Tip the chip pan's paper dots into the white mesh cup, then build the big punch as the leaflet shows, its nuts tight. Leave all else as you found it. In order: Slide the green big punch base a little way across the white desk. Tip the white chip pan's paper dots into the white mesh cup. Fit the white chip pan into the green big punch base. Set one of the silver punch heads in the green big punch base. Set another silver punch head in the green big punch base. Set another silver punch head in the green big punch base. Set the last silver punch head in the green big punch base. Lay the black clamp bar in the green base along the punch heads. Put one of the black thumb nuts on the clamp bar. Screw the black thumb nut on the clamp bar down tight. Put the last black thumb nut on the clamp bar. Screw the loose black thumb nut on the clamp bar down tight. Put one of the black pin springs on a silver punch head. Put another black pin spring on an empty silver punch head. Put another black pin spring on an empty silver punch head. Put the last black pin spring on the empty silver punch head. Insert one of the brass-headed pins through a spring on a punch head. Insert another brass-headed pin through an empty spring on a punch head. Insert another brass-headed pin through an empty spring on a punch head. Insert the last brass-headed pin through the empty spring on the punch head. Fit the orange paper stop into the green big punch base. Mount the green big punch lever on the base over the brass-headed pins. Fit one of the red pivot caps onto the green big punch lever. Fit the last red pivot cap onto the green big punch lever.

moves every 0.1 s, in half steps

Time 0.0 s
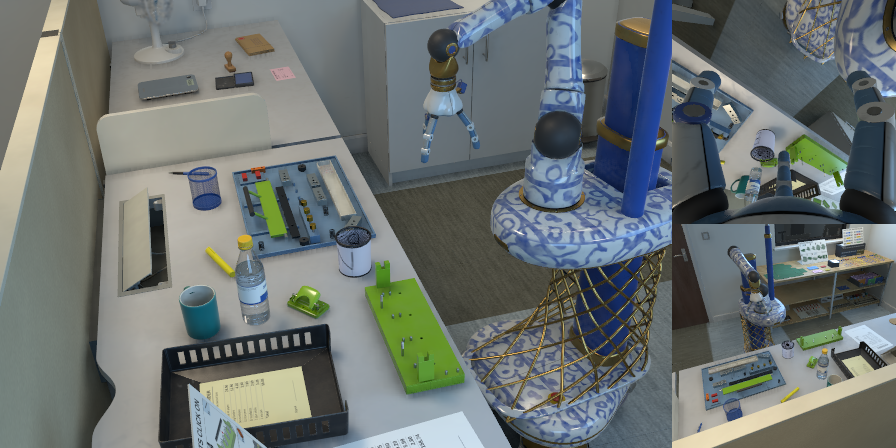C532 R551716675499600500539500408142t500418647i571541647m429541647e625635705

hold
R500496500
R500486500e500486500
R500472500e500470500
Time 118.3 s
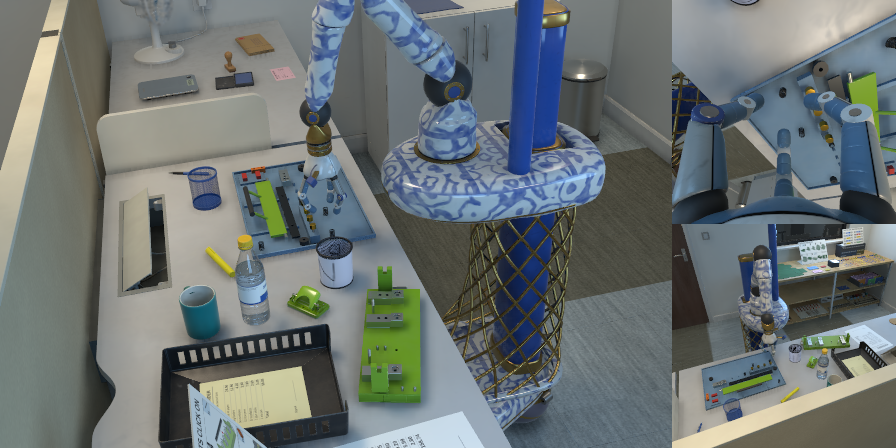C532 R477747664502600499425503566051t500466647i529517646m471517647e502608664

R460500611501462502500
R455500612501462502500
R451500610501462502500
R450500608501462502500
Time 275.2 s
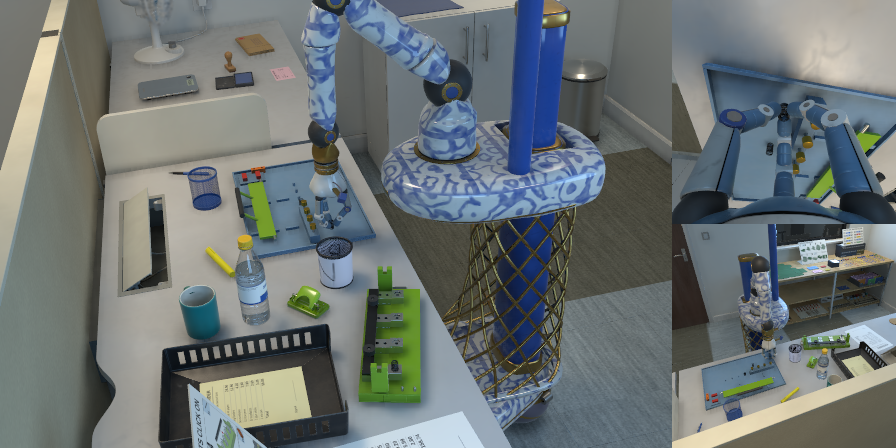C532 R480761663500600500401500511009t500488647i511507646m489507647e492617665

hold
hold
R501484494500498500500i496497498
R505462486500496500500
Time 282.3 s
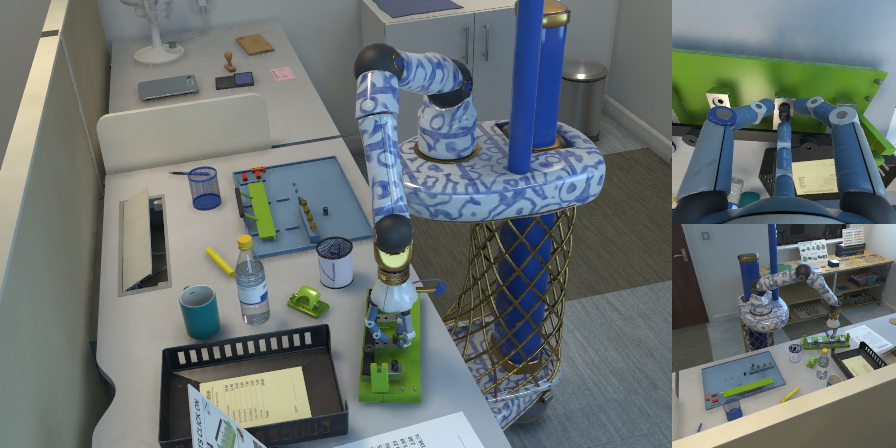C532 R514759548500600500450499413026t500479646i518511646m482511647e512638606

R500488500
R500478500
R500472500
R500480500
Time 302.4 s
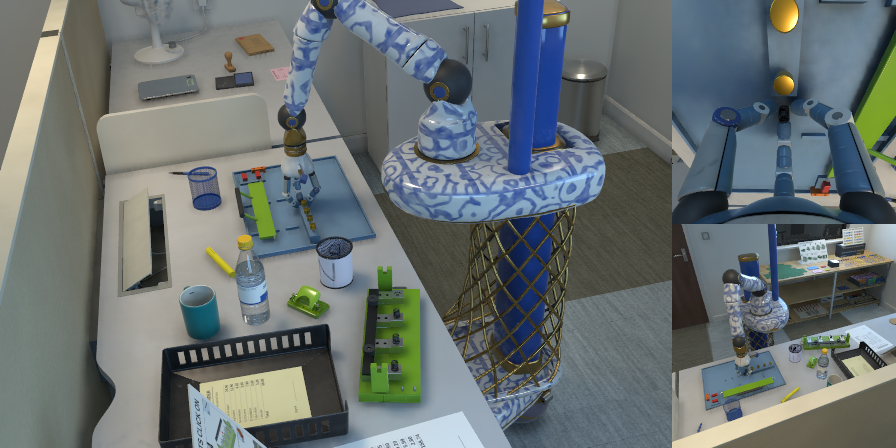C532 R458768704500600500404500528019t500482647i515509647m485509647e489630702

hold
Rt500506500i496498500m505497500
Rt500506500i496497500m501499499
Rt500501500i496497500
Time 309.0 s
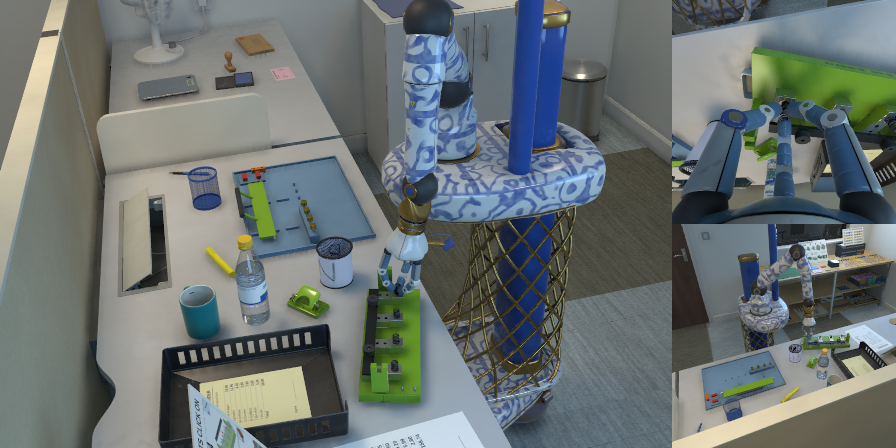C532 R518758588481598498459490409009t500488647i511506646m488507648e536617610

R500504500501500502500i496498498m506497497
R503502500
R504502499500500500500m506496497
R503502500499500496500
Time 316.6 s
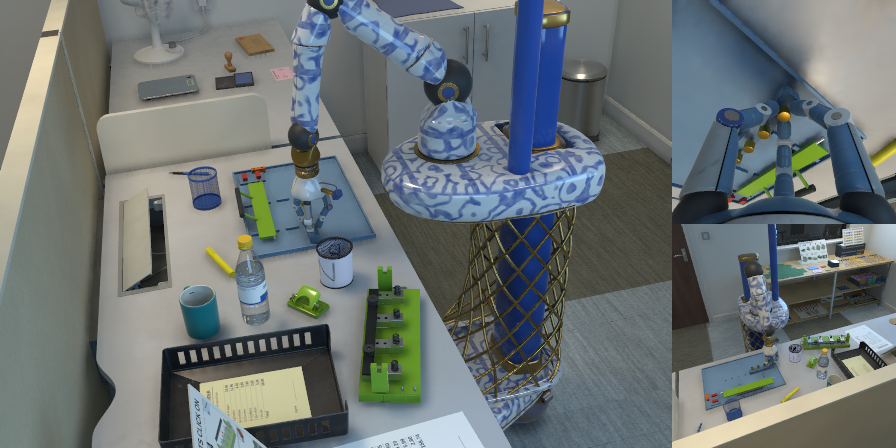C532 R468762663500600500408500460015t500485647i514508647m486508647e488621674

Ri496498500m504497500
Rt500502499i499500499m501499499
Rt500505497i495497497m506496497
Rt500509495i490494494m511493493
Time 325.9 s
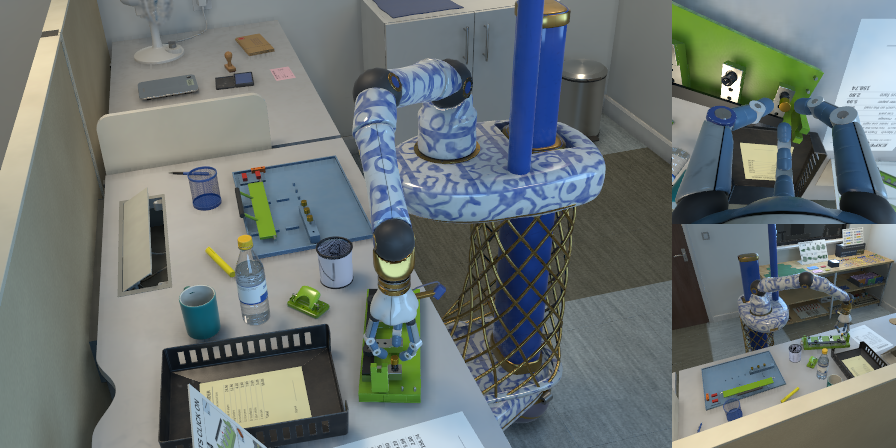C532 R512750529499600499478499402028t500478647i519511646m481511647e511649601

hold
R497488512500502500500t500501500m501499500
R491474529500506500500t500504499i496497499m505497498
R482464557500510500500t500503500i499499500m502499500
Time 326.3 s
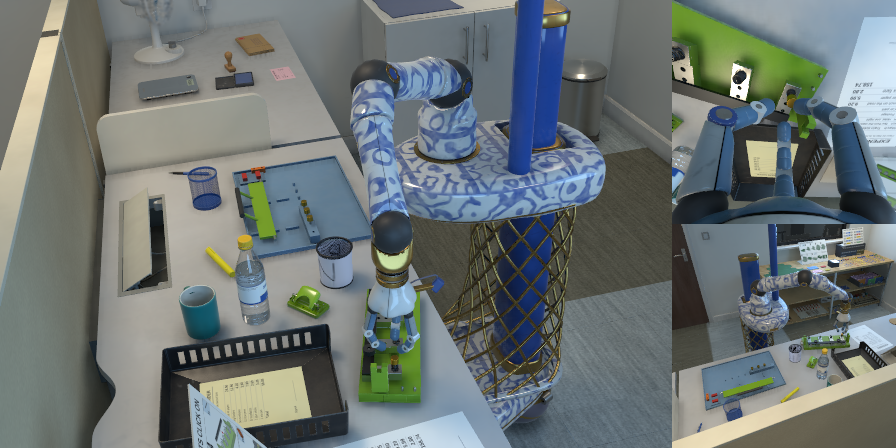C532 R511747533498600499475498403024t500480646i517510646m483510646e510645603

R473464582500516500500t500502499i498499499m503498499
R465476602502520499500t500506498i493496497m507496497
R462488614502520499500t500501500i499500500m501499500e470438571
R462496617502520499500t500504499i495497498m505497498
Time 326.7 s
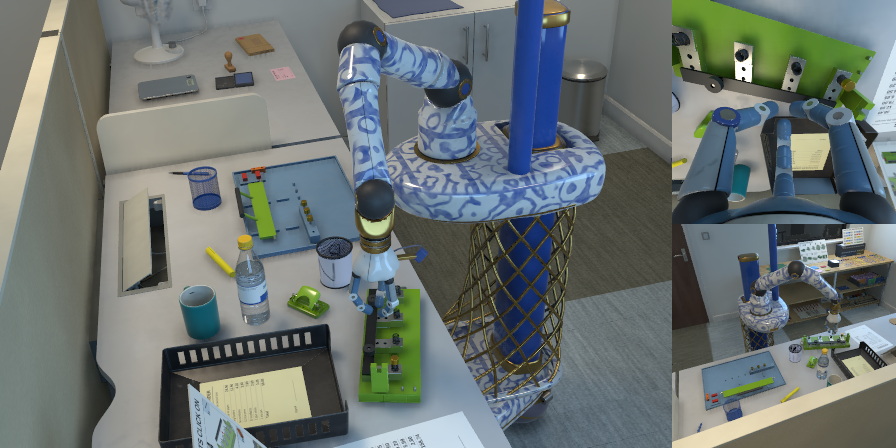C532 R504742555498600498462498407016t500484646i514508645m487508645e504630617

R462498617502522499500t500497501i503502502m497502502
R462500617503524498500
R462500617503522498500t500497501m496502502
R462498617502522499500
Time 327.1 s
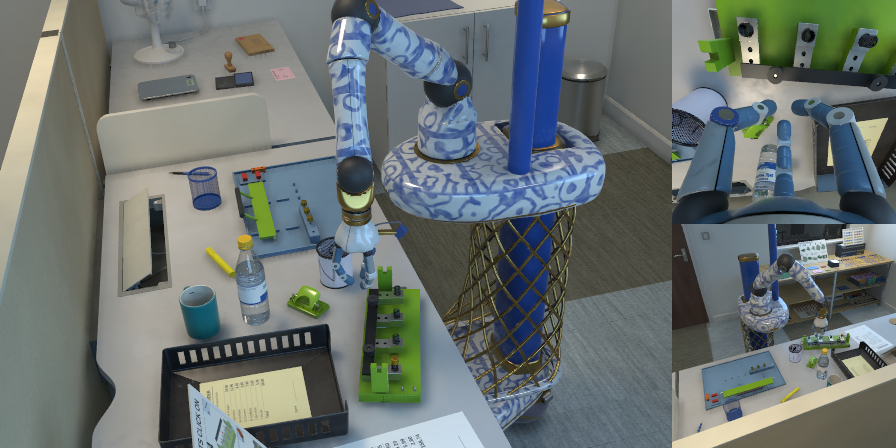C532 R496742579499600499448498415021t500481646i516509646m484509647e502619631

R463498619502522499500
R463500619502522499500e493472569
R462500617502522499500e493476569
R462500617502522499500e497478567
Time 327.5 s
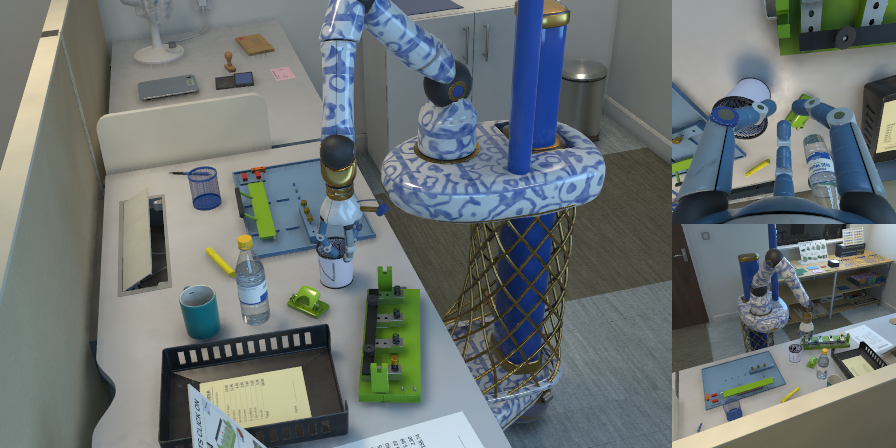C532 R488742604499600499434498425021t500481646i516510646m484509647e501612646

R462498614502522499500e500480564
R463500616502522499500e501484566
R465500615502522499500e501488566
R463498616502522499500e502490568
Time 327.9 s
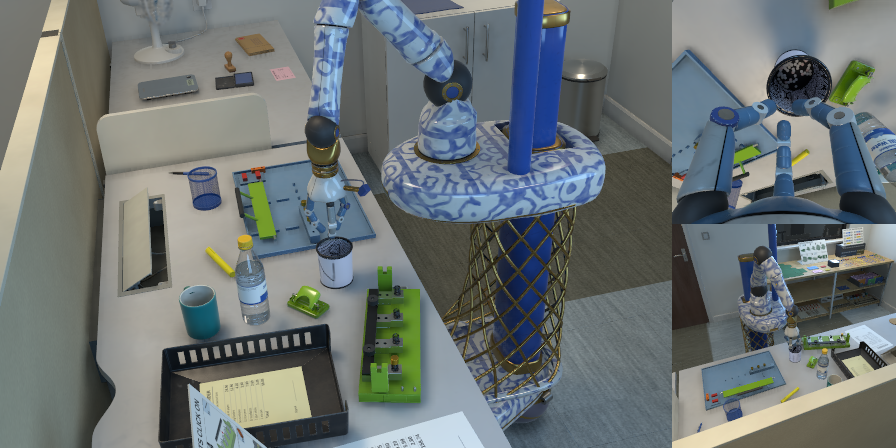C532 R480742629499600499423499436021t500481646i516510646m484509647e502609661

R462498614502522499500e502494568
R462500617503522500500e502498570
R464500613503520500500e503502569
R466506609502520499500e502506563
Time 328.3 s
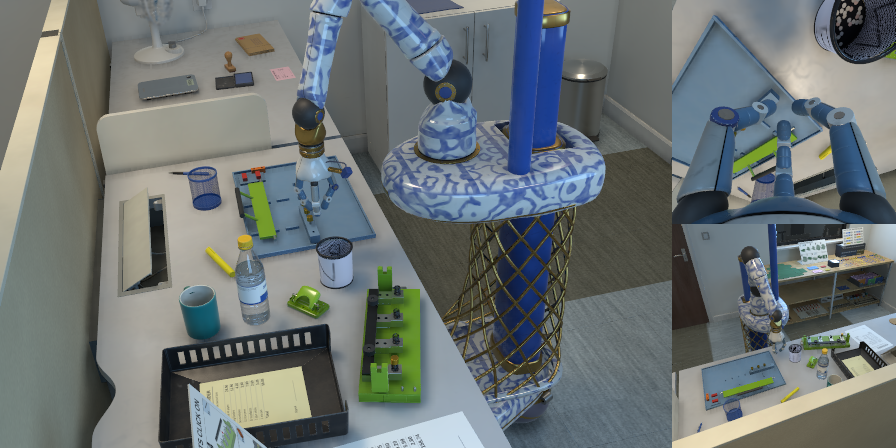C532 R472742654500600500414500449021t500481646i516510646m484509647e502608677

R467514601500520500500e494512556
R473528582500516500500
R478540565503512500500
R486538542503508500500
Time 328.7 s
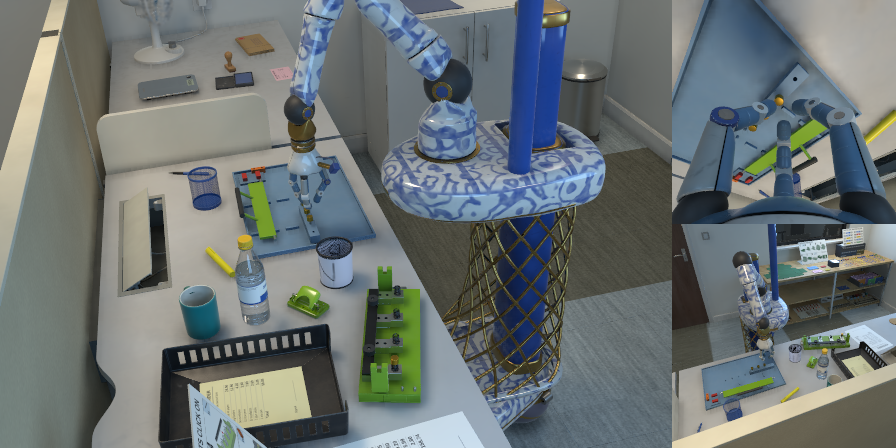C532 R466749671500600500409500459021t500481646i516510646m484509647e499612687

R490528524501504502500
R497514510
hold
hold
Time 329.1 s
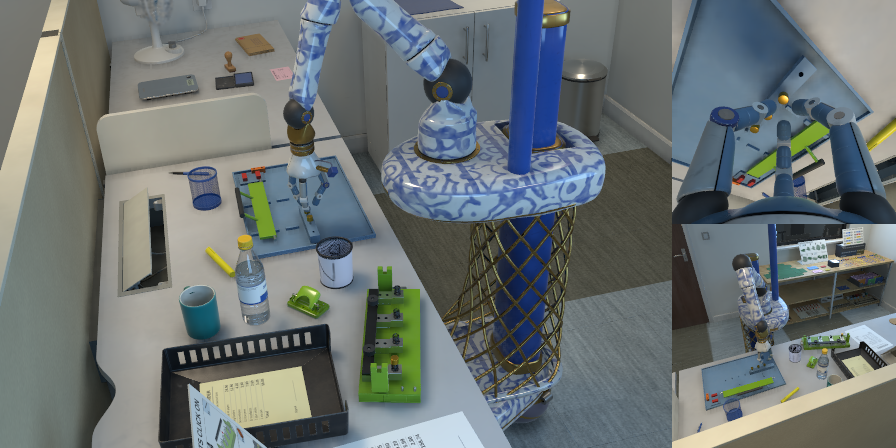C532 R465752673500600500408500460021t500481646i516510646m484509647e496615688

R500498500
hold
R500500500
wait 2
R500512500
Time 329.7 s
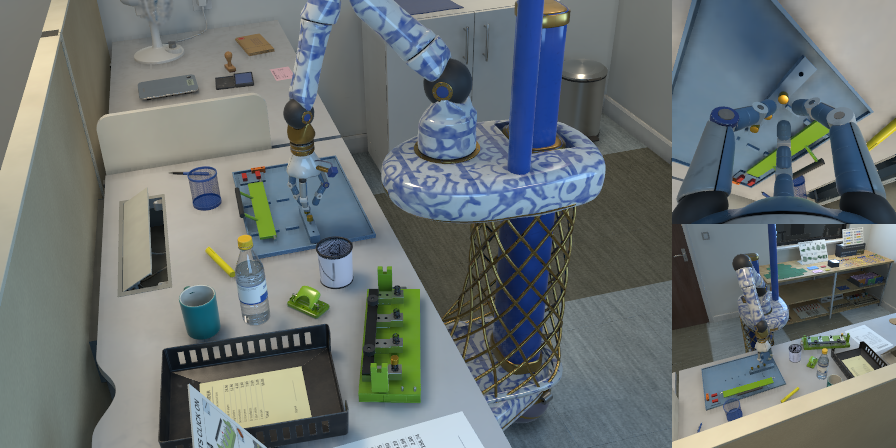C532 R465752673500600500408500460021t500481646i516510646m484509647e496615687

R502526499
R502538499
R500542500500502500500
R500534500
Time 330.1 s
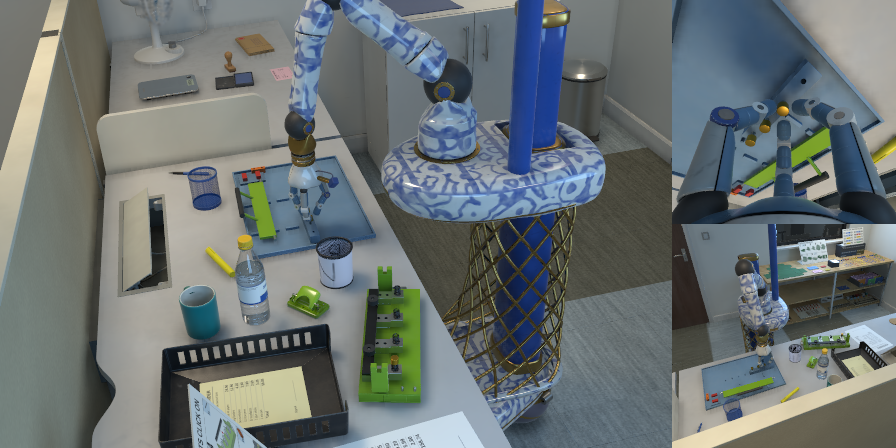C532 R466760673500600500408500461021t500481646i516510646m484509647e491620685

R500522500500500500500
R500510500
hold
hold
hold
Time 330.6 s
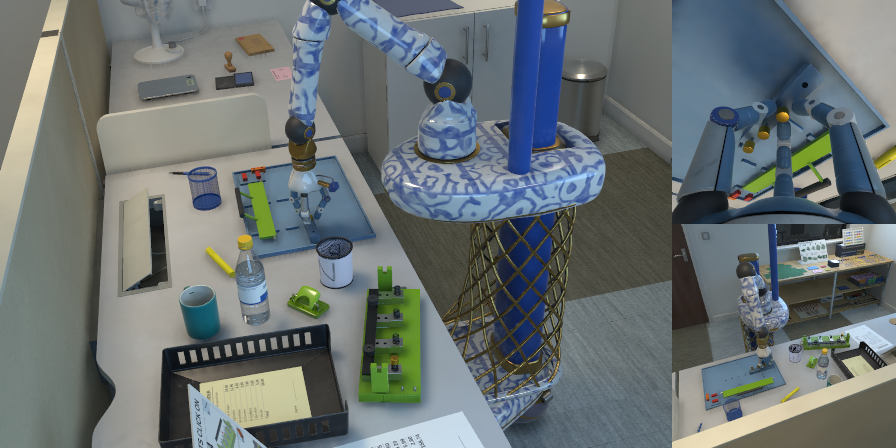C532 R466762673500600500408500460021t500481646i516510646m484509647e489622684

Rt500504500i496498500m505498500
hold
Rt500504500i496497500m505497500
Rt500504500i496497500m505497500
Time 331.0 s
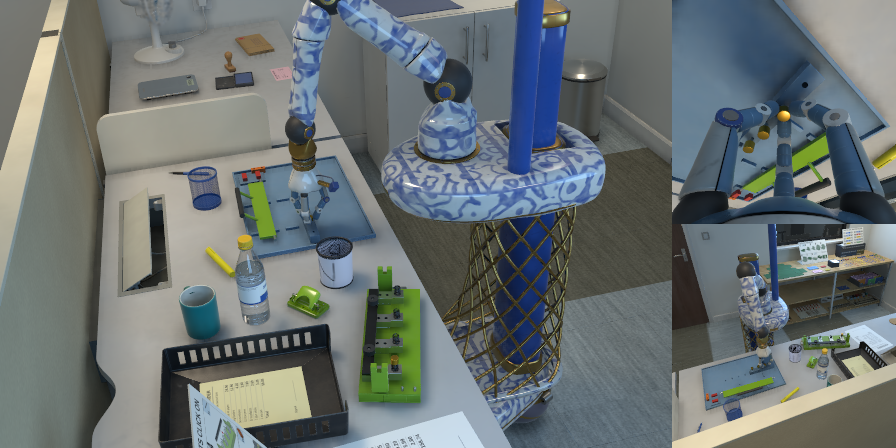C532 R466762673500600500408500460014t500485646i513508647m487508647e489622684

Rt500499500i496497500m500499499
Rt500502498i497498498m504497497
Rt500507496i492496495m510494494
Rt500509496i492496494m511494494
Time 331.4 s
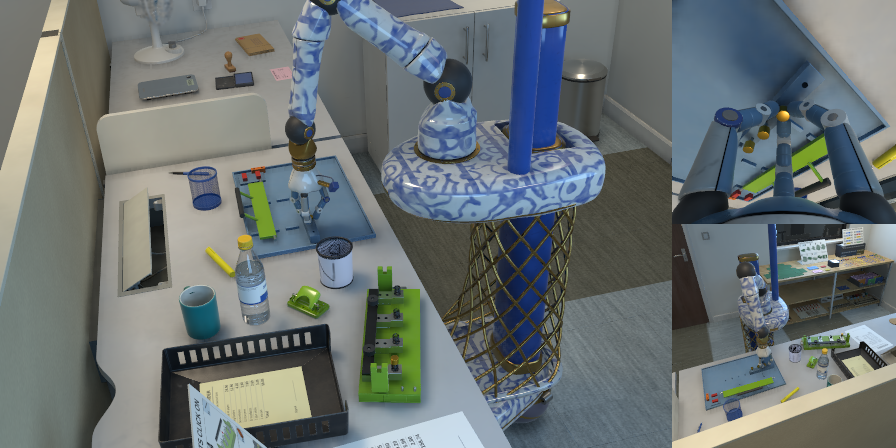C532 R466762673500600500408500460011t500485646i511506646m489507646e489622684

Ri492496495
hold
Ri492495496
hold
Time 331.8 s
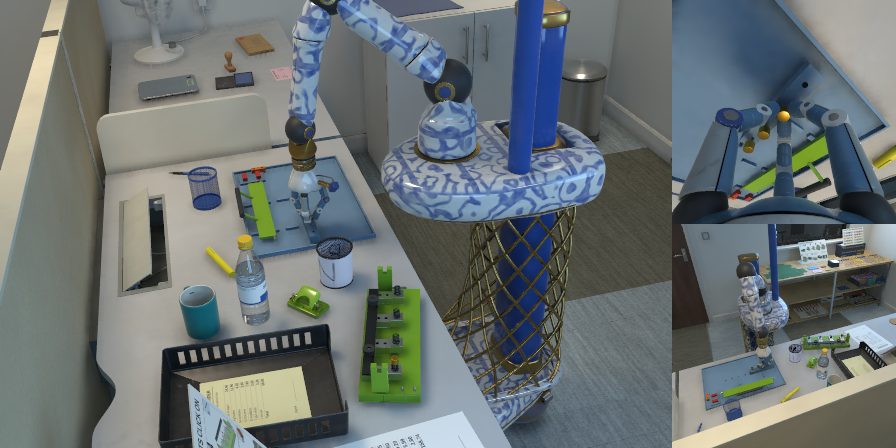C532 R466762673500600500408500460011t500486646i512507646m489507646e489622684

hold
R500494500
R500486500
R500470500
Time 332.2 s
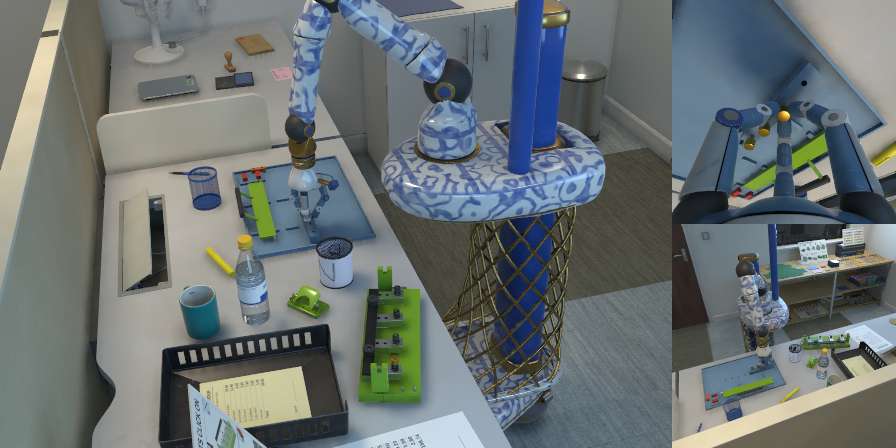C532 R466760673500600500408500460011t500486646i512507646m489507646e490621684

R500458500
R502458499
R500468500t500508496i490495494m510493494
R500482500t500507497i491495495m509493495
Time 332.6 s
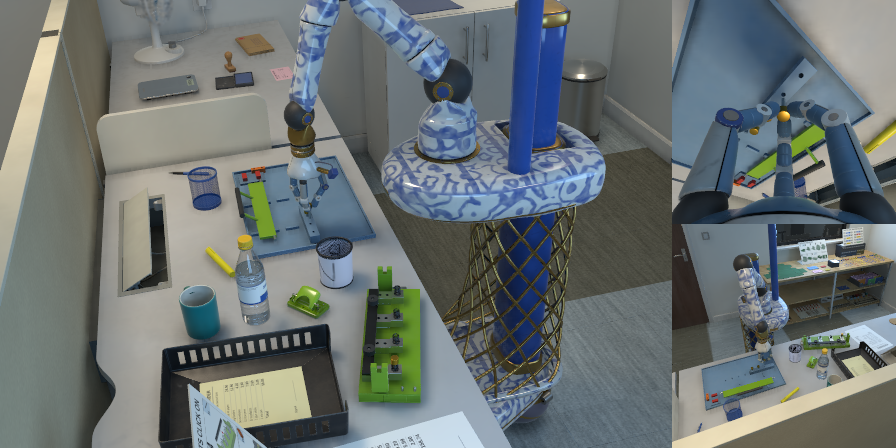C532 R466752673500600500408500460010t500486646i511507646m489507646e495616687

hold
Ri492495496
Rm509494495
hold
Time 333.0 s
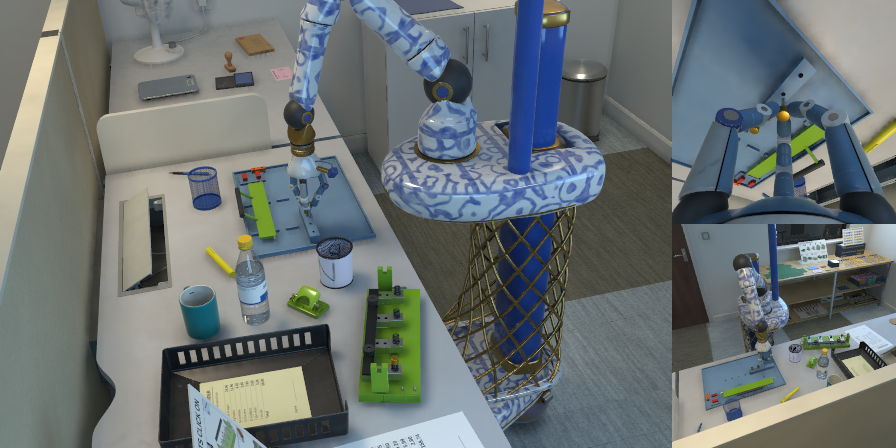C532 R466752672500600500408500460011t500486646i511506646m489507646e496615687

hold
R502484493500498500500
R505466484500496500500
R514446468500490500500
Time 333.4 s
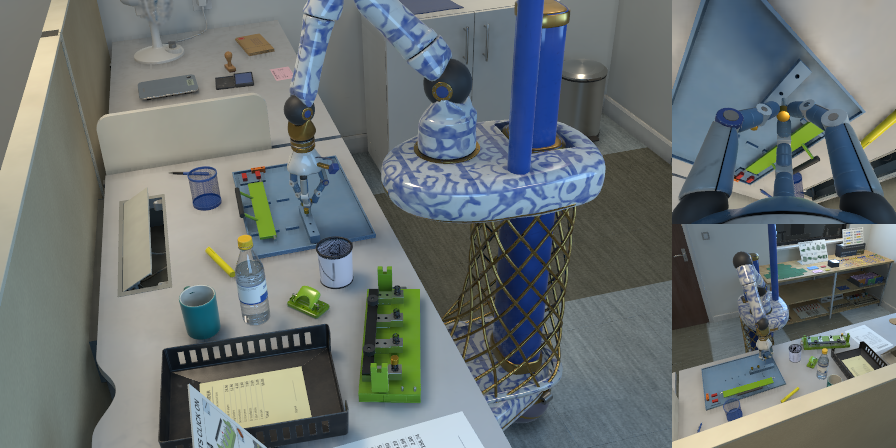C532 R466749671500600500409500459011t500486646i511506646m489507646e498613686

R519436451500486500500
R527444431499480498500
R532466412499474498500t500509496i490494494m511493494e522480469
R539484397499470498500t500510495i489494493m512492493e507490458
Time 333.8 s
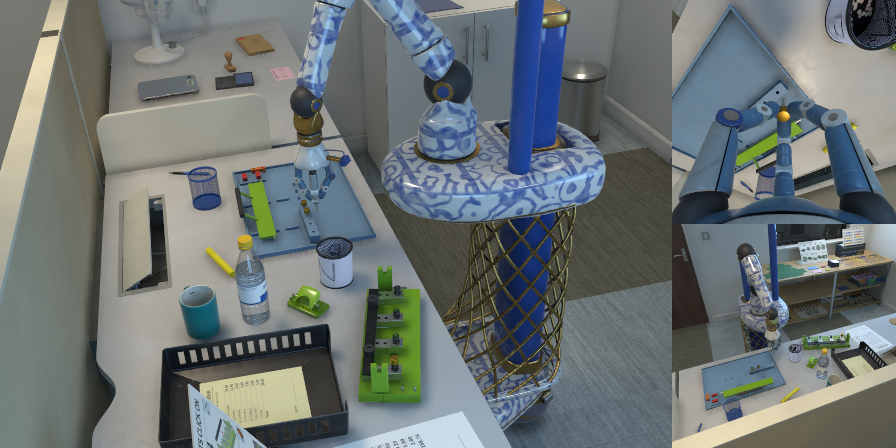C532 R473737654500600500417500444010t500486646i511506646m489507646e506605681

R542494391499468498500t500511495i488493493m513491493e496498446
R545500388499468498500t500509496i490494495m511492494e492502441
R543502389499468498500t500508497i492495496m509493495e489506441
R542500388499468498500t500507497m509494495e489510441
